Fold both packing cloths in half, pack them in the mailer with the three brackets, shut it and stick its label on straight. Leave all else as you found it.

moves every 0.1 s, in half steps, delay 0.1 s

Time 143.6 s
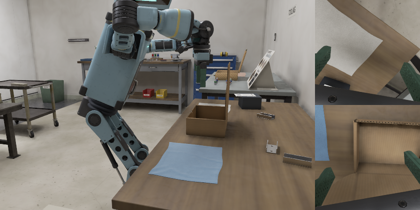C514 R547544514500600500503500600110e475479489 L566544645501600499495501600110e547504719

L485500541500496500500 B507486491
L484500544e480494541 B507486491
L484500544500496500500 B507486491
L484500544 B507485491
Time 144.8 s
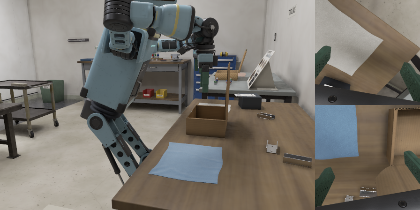C514 R546544486500600500512500599110e471478467 L566545645501600500495500600110e549505719

L482500546500496500500 B508484490
L485500548500496500500 B508484490
L483500548500496500500 B508484490
L482498546500496500500 B508484490
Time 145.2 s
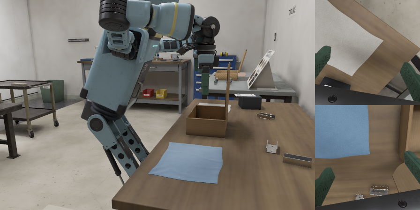C514 R544544476500600500515500599110e470478460 L566545645500600500495500600110e548505718

L482500545500496500500 B507485490
L482500546501496502500 B507485490
L482500546501496502500 B508485491
L484500546500496500500 B508485491
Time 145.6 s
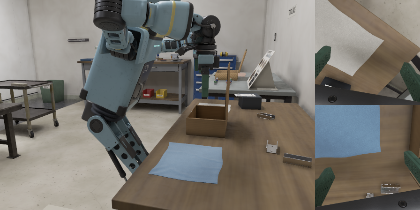C514 R542544467500600500518500598110e467478453 L566544645500600499495501600110e545505718

L485500543502496499500 B507485491
L484500544 B507485491
L481500543500496500500 B507485491
L483500542 B507486491
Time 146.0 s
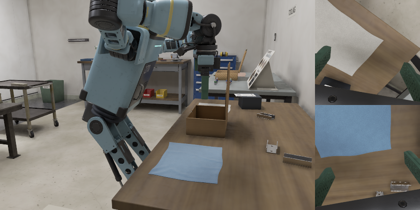C514 R541544458500600500520500598110e465478445 L566544645500600500495500600110e541505716

L485500541500496500500 B507486491
L487500541 B507486491
L486500539500496500500 B507487492
L485500537 B506487492
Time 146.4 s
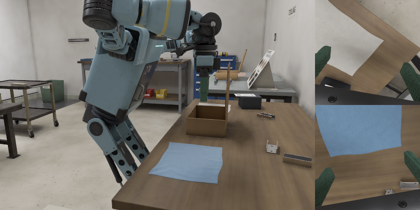C514 R539544449500600500523500597110e463478439 L566544644500600500495500600110e536504714

L486500539501498502500 B506487492
L487500536501498502500 B506488492
L488500534500496500500 B506489493
L488500534 B505489493
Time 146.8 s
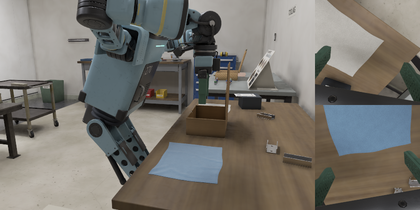C514 R537544441500600500525500597110e461478433 L566544644500600500495500600110e530503711

L488500534500498500500 B505489494
L487500530500496500500 B505490494
L488500527 B505490494
L490500527 B505491494
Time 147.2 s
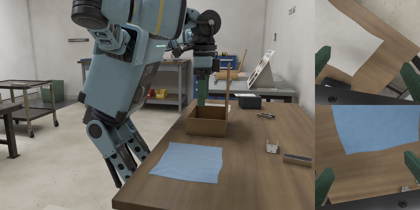C514 R535544435500600500527500596110e459478428 L566544644500600499495501600110e524502708

L490500527502498499500e469504509 B504491494
L491500524 B504492495
L491500522500498500500 B504492495
L493500522 B504493496
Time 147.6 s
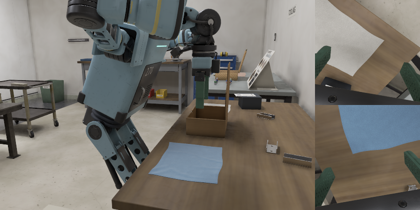C514 R534544429500600500529500596110e458478424 L566544644501600500495500600110e520502705

L494500519500498500500 B503494496
L493500517500498500500 B503494496
L493500517500498500500 B502495497
L496500514 B502495497
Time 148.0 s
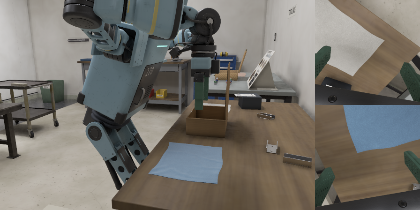C514 R533544426500600500530500595110e456478421 L566545644500600500495500600110e517502702

L496500512 B502496498
L497500510500498500500 B502497498
L497500510 B502497498
hold
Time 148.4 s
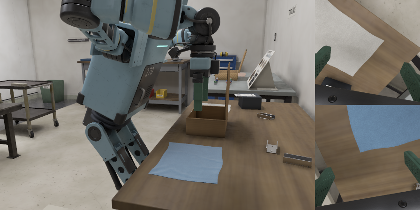C514 R532544423500600500531500595110e456478419 L566544644500600500495500600110e515502701

L499500503 B501498499
L499500503
hold
hold
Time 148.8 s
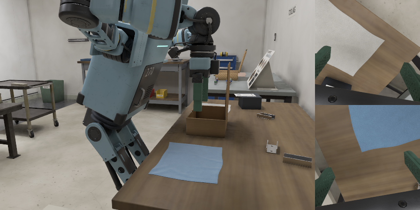C514 R532544422500600500531500595110e455478418 L566544644500600500495500600110e514502700

hold
hold
R497502497
R492504496500502500500
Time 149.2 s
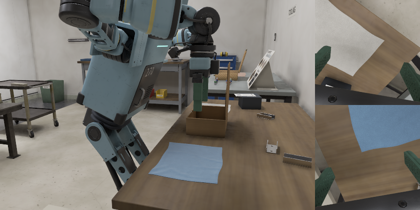C514 R532544422500600500531500595110e455478419 L566544644500600500495500600110e514502700

R487508494500506500500e489506500
R485512493500506500500e487504500
R482512491500506500500e483510500
R480516492500508500500e485516499
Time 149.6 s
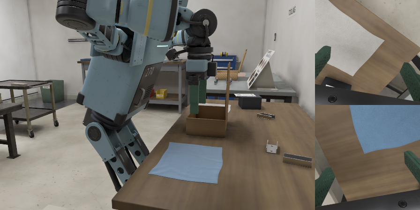C514 R529546421500600500534500594110e453480418 L566544644500600500495500600110e514502700

R478520493501510502500e480518498
R477524493501510502500e480520498
R475528496501508502500e478526497
R477530502503508501500e478528497
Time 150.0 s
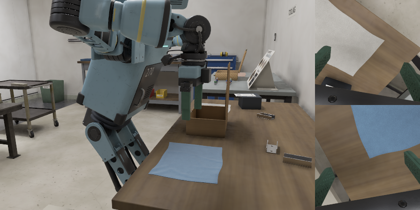C514 R525550419499600501540500592110e449484418 L566544644500600500495500600110e514502700

R480532505502508499500e478534497
R482536510503508501500e486536496
R486538515503506501500e486536496
R490540520504504501500e492538496
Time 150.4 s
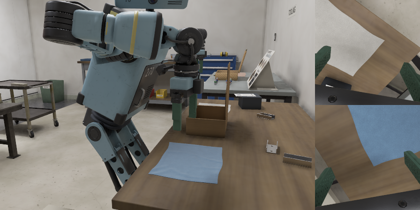C514 R520557420499600502546498589110e445491417 L566544644500600500495500600110e514502700

R496538525504504501500e494540496
R500538530e502542495
R505536532502500499500e509540495
R508534535504496499500e513534495
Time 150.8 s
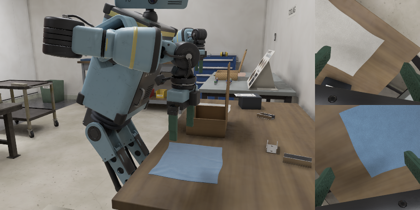C514 R519566426499600505548496588110e444499417 L566544644500600500495500600110e514502700

R511532538
R514528540500496500500
R516524539500492500500e523530494
R515520537500492500500e526522495
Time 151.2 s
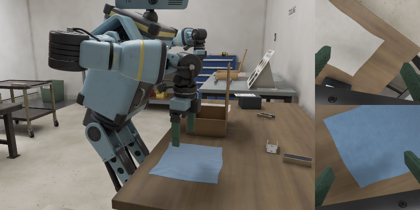C514 R522573434499600506546495589110e447507416 L566544644500600500495500600110e514502700

R517516536497492499500e526516495
R514518535497492499500e528514496
R512510530497492499500e529508498
R511508526497492499500e527508499
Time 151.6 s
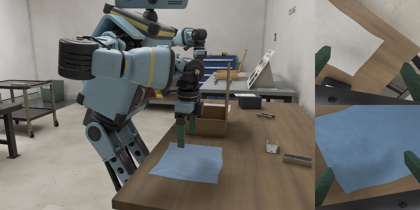C514 R525577441499600505540496591110e453511415 L566544644500600500495500600110e514502700

R510508524496494499500e525506498
R509506520496494499500e523504498
R508504516497494499500e519502500
R507502513497494499500e515500499
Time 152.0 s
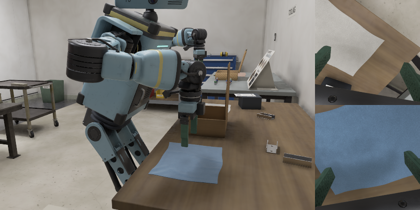C514 R527578447500600502535498593110e458512414 L566544644500600500495500600110e514502700

R505502509e513500500
R505500507498498501500e510498499
R501500504
hold
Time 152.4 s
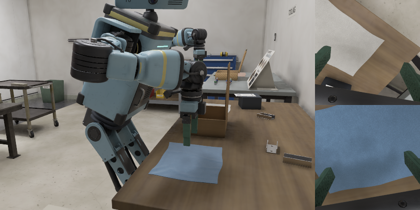C514 R529579449500600500533500595110e461512414 L566544644500600500495500600110e514502700

hold
hold
R500512500500500500491
R500526500500500500474
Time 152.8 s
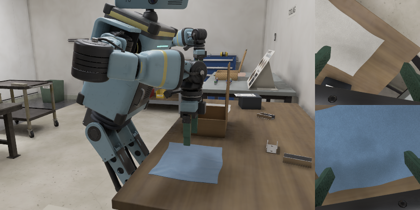C514 R529579449500600500532500595110e461512414 L566544644500600500495500600110e514502700

R502538499
R504546499500500500478
R501550497
R500550500499500498490
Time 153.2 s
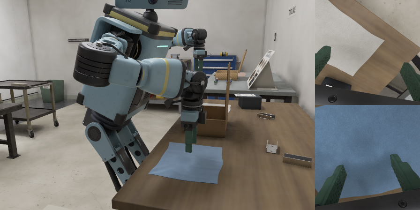C514 R529588449499600500532500595067e463514414 L566544644500600500495500600110e514502700

R500538500
R499526498
hold
R500504500
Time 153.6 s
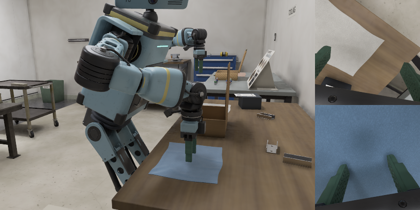C514 R529595448500600500532500595060e464517414 L566544644500600500495500600110e514502700

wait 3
R500502500
R500504500
R500506500
R500506500
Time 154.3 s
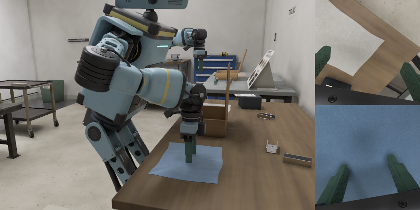C514 R529596449500600500532500595060e464517414 L566544644500600500495500600110e514502700

R500506500
R500506500
R500506500
R500504500500500500492
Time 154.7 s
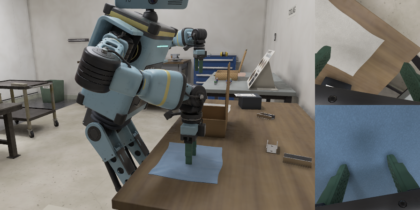C514 R529597448500600500533500595060e464518414 L566544644500600500495500600110e514502700

R500506500
hold
hold
R499504498500500500491
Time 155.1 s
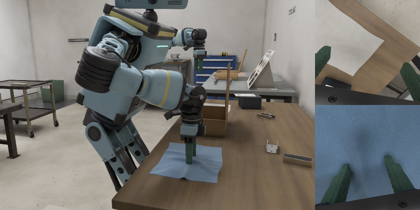C514 R529597449501600500533500595052e464518414 L566544644500600500495500600110e514502700

hold
R500506500
hold
R500506500501498502493
